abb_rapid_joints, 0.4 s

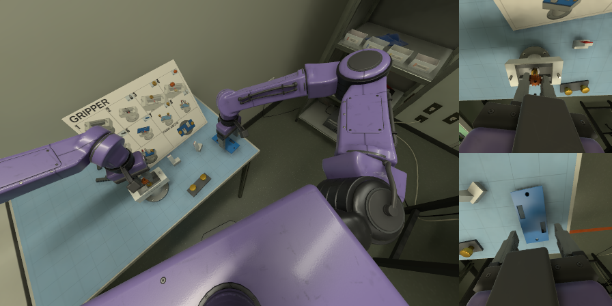R joints 109 47 54 109 -62 -77 56, 473 -203 52, 0 0 -100, 38 -92 0, 76. L joints 116 46 59 122 75 84 -132, 413 147 112, 0 0 -100, 5 -100 0, 26. Torso joints 730. Camera 110 -29 627, 45 -22 -87, -44 -90 0
T_ROB_R: MoveAbsJ [109.3,46.9,53.7,108.9,-62.4,-76.9,55.8], vmax, fine, tool0;
T_ROB_R: g_MoveTo 76.1;
T_ROB_L: MoveAbsJ [115.7,45.5,59.1,121.8,75.1,84.1,-131.8], vmax, fine, tool0;
T_ROB_L: g_MoveTo 25.8;
Set_torso [729.8];

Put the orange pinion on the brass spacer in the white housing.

T_ROB_L: MoveAbsJ [114.4,45.2,58.5,121.5,74.3,82.7,-131.0], vmax, fine, tool0;
T_ROB_L: g_MoveTo 0.1;
